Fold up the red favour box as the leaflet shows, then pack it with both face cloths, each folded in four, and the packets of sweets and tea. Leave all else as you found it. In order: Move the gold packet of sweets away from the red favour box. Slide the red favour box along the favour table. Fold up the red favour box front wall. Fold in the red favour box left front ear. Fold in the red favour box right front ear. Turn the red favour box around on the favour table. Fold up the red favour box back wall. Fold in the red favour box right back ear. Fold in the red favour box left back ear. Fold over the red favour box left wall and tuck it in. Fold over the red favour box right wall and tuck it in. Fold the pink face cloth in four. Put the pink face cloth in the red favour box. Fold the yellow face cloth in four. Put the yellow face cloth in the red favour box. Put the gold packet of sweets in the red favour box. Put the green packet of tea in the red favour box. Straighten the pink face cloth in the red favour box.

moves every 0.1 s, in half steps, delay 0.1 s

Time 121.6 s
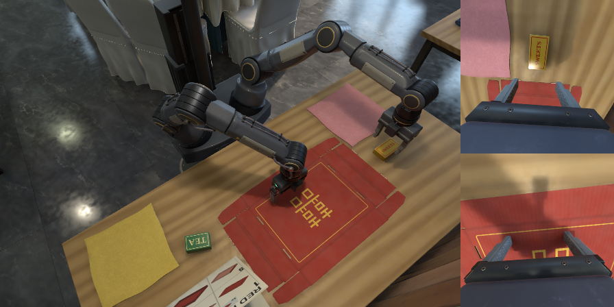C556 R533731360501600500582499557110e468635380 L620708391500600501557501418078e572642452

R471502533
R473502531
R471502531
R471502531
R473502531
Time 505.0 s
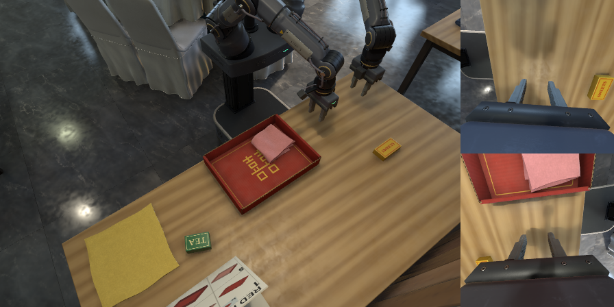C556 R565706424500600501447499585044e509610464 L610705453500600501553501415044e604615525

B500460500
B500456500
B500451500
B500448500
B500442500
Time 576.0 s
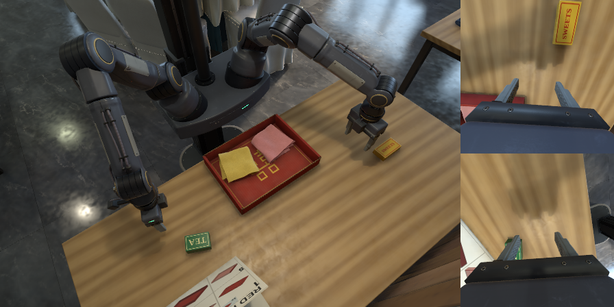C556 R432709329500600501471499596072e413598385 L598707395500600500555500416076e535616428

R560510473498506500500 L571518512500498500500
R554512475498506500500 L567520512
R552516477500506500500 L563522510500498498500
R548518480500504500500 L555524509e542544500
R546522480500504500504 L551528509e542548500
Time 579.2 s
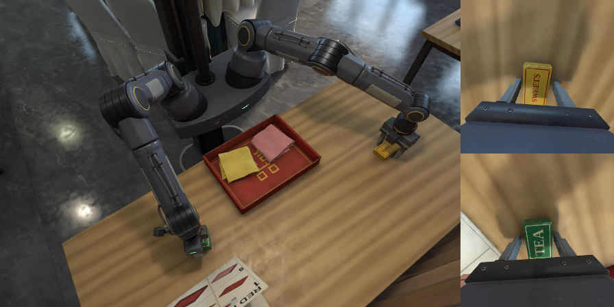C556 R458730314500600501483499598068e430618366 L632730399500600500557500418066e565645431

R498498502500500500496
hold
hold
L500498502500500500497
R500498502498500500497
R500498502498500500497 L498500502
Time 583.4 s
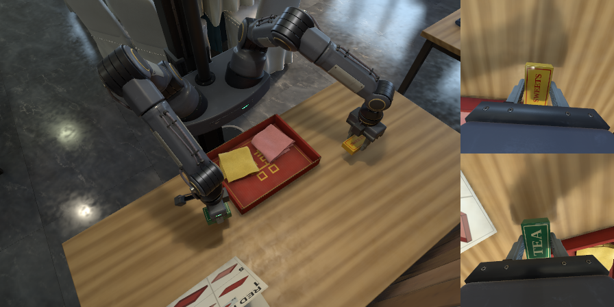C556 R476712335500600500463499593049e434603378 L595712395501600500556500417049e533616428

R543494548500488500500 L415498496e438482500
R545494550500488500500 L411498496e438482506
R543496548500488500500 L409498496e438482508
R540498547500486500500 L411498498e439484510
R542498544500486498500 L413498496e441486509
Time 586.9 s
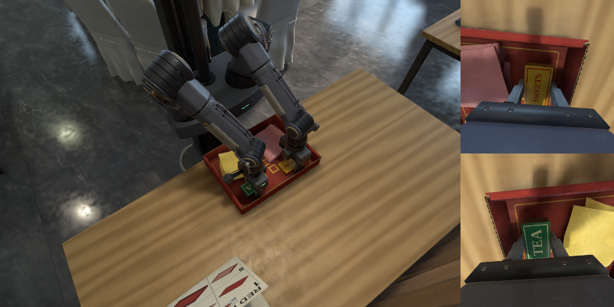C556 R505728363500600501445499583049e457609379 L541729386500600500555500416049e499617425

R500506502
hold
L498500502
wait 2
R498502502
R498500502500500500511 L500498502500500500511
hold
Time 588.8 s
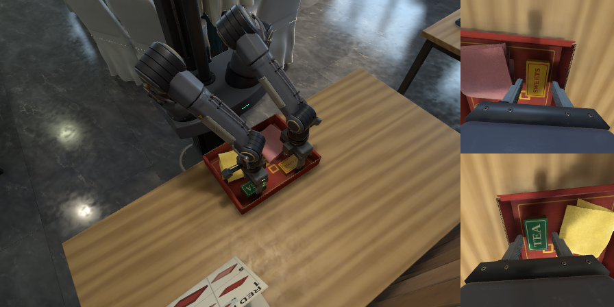C556 R504719363500600501445500583060e453604381 L541720386500600500555500416060e497613428

R494456505500500500508 L503454508500500500509
R482454502 L508454519
R468452501500500500516 L511452533500500500507
R458454502 L514454541
R458454502500500500504 L516454543500500500504
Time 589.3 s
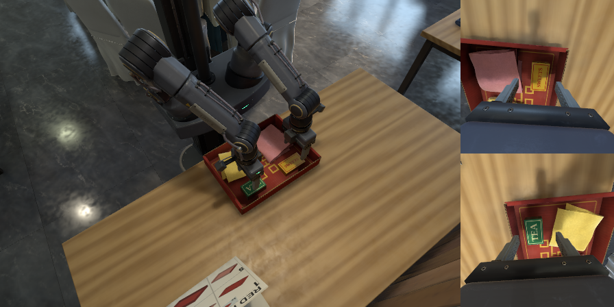C556 R499708363500600501445500583076e446599385 L543708391500600500555500416076e496606435

R464464501 L513462535
R474474500 L510472527e497486516
R486488501 L505486516
hold
R498498502
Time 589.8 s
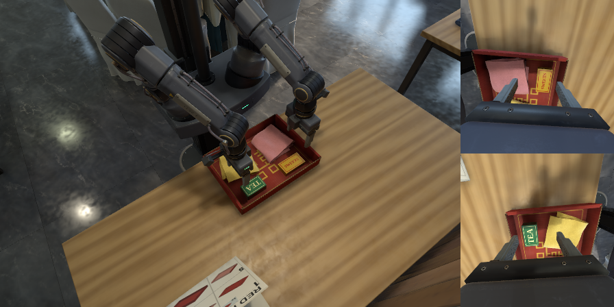C556 R493701363500600501445499583080e437594389 L546701398500600500555500416080e496600441

hold
L498500502
L488506505
L475514508
L461520514
L453526516
L453526516
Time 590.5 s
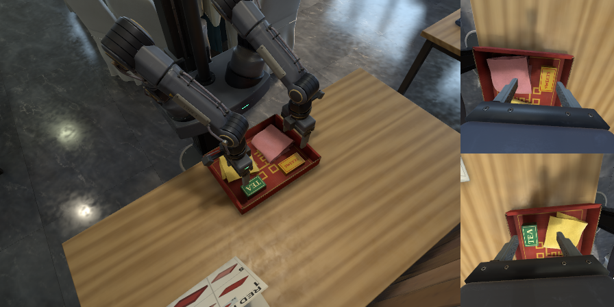C556 R492701363500600501445499583080e437594389 L541704399500600500555500416080e494600442

L453528514502498500500
L453526514e466510501
L449528517
L449528517
L453526514
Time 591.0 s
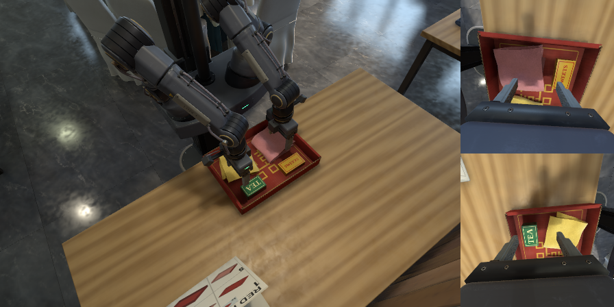C556 R492701363500600501445499583080e437594389 L529711402500600501556501417080e486601443

L461524512
L473524508500498500500
L485524507
L490524505
L494518503e495512490
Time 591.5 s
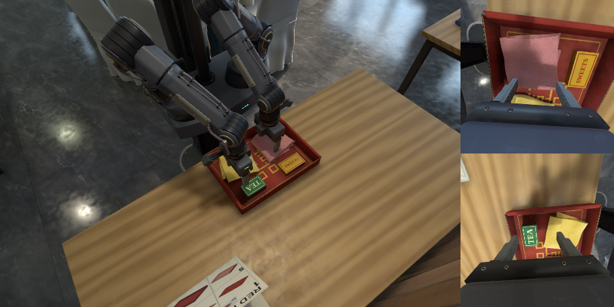C556 R492701363500600501445499583080e437594389 L520718405500600501556501417080e482603443

L496514502
hold
hold
hold
L498502502
L498506504
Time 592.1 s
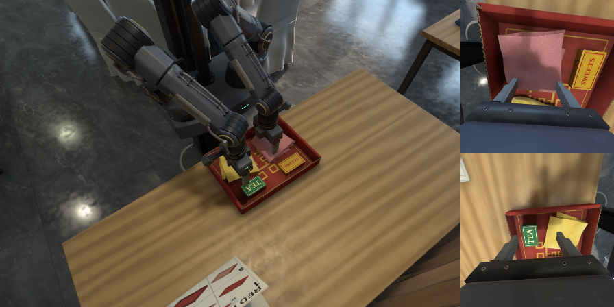C556 R492701363500600501445499583080e437594389 L519721405500600501556501417080e481605442

L498510504
L498512502498500500500
L498512502498502500500
L496510502498504500500
L496508500500508500500
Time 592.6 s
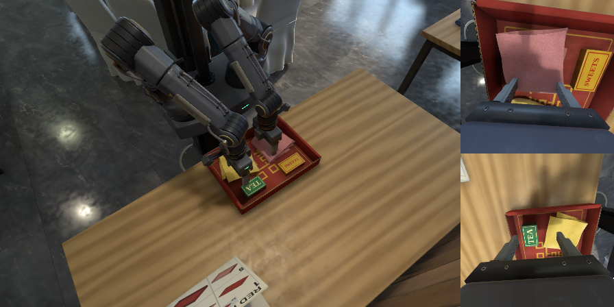C556 R492701363500600501445499583080e437594389 L519724405500600501556500417080e482606440

L496506500500510500500
L496506500500514500500
L494506501500514500500
L494506499500514500500
L496506498500514500500
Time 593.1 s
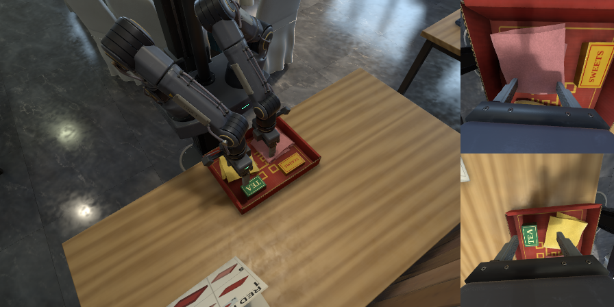C556 R492701363500600501445499583080e437594389 L518726405500600501548500412080e483606440

L496506498498516500500
L494504501498514500500e498502498
L494504501500512500500
L494502501500510500500
hold
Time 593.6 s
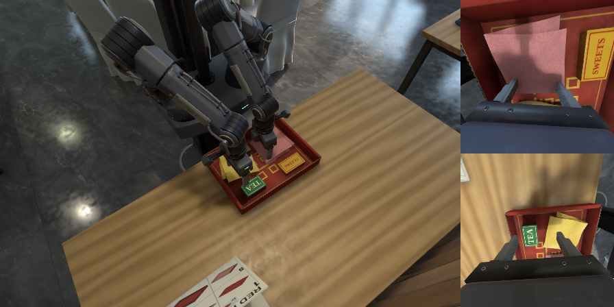C556 R492701363500600501445499583080e437594389 L516727404500600500537500407080e483607439

hold
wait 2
L500502502
L500504502
hold
hold
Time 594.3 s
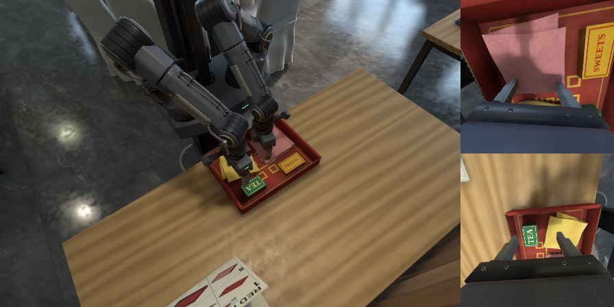C556 R492701363500600501445499583080e437594389 L516727404500600500534500406080e483607439

hold
hold
L500504502
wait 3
L498496502
L498490502
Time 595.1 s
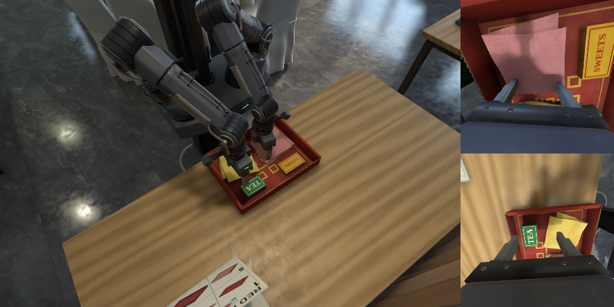C556 R492701363500600501445499583080e437594389 L516728404500600501534500406080e483607438

L498484502
L500478502
L500474502
L502474504500498500505
L509468505500496500500
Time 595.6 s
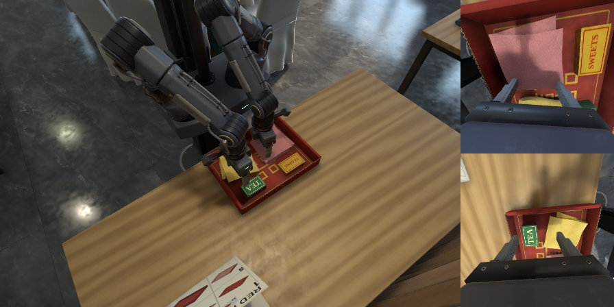C556 R492701363500600501445499583080e437594389 L516723404500600500534500406080e483604441

L519462508500492500504
L527454510500488500500e500484520
L533452513500486500506
L535450513500484500500
L535452515500484500505
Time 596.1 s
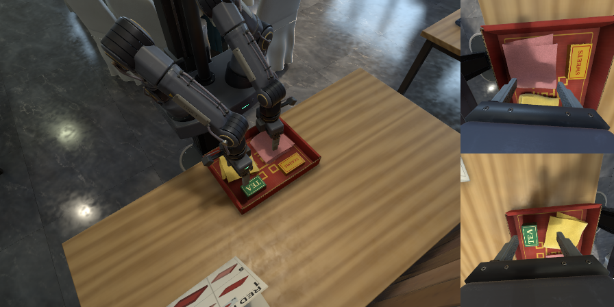C556 R492701363500600501445499583080e437594389 L522712406500600500543500410084e483600447

L535450513500486500500
L533450513500486500500e504486520
L525458512500488500500
L517468509500492498500
L511482507
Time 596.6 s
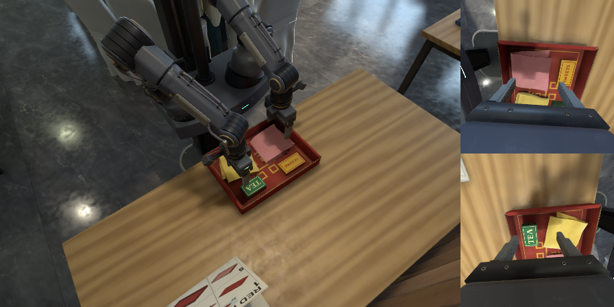C556 R492701363500600501445499583080e437594389 L529701408500600500554500416089e485595453

L504494504500498500504
hold
hold
hold
L500498502500500500504
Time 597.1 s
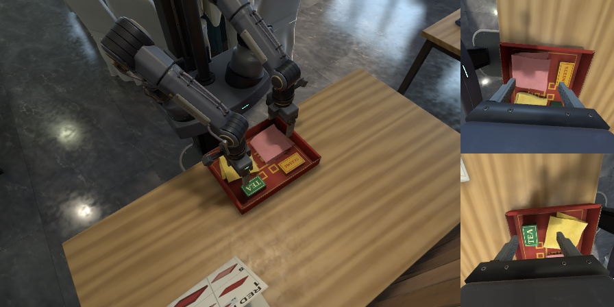C556 R492701363500600501445499583080e437594389 L530699409500600500555500416091e485594454

L500498502500500500497
hold
hold
R484494501500500500503 L511496515
R466488501500500500508 L525490528500500500505
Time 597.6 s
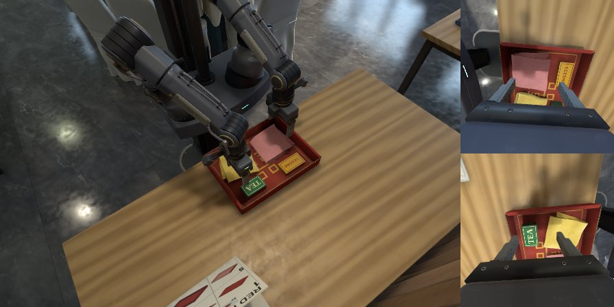C556 R492701363500600501445499583080e437594389 L531699409500600500555500416090e485594454

R446482501 L538486543500498500500
R436478502500500500513 L545486552500498500509e524482516
R432476502 L551484554
R432476502500500502505 L553482553500498500503
R434478500 L551482552
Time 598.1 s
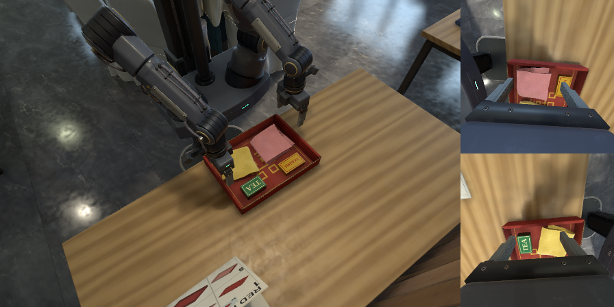C556 R478697363500600501445500583098e426590395 L541696420500600500556500417102e491590458

R434480500500500502505 L551482552502498498503e526486518
R432478500 L551480554e524488518
R430478500500500500505 L549478554500498500503e526488520
R430478500 L549480552
R434480500 L547484550
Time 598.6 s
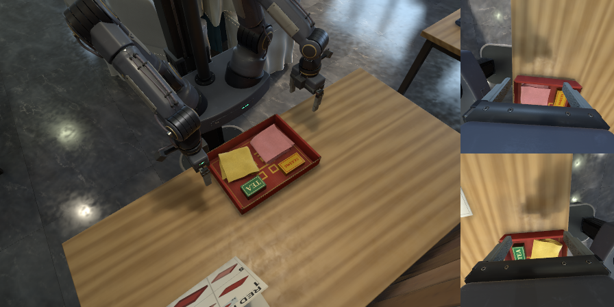C556 R460691362500600501445499583108e415586405 L554691433500600500557500418108e499586464

R448484499 L538486543
R460488498 L527488534
R478492500 L514494517
hold
hold
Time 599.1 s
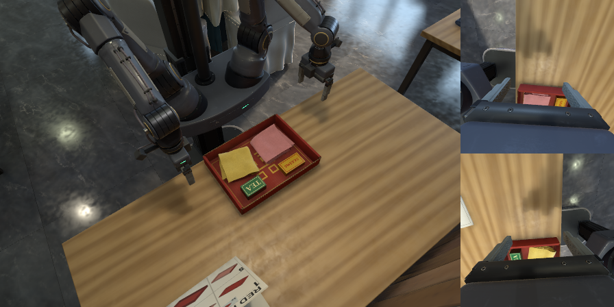C556 R450688362500600501445499583108e410585412 L562688440500600500557500418108e505583468

R500500502
hold
hold
hold
hold
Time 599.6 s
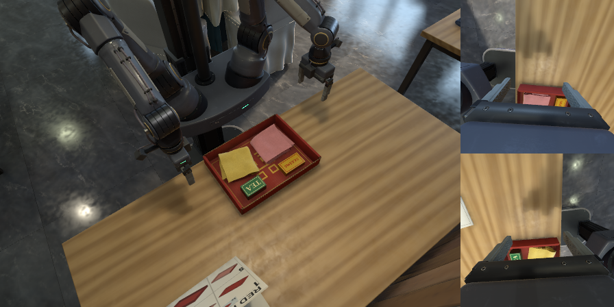C556 R450688362500600501445499583108e410585412 L562688440500600500557500418108e505583468

hold
hold
hold
hold
hold
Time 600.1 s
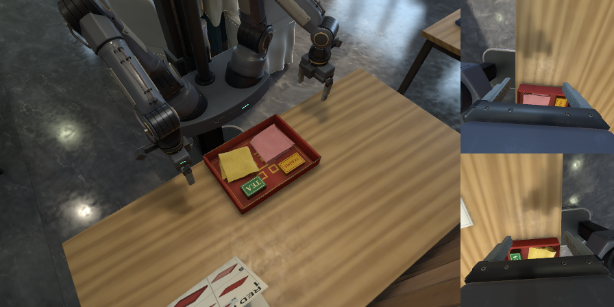C556 R450688362500600501445499583108e410585412 L562688440500600500557500418108e505583468

done
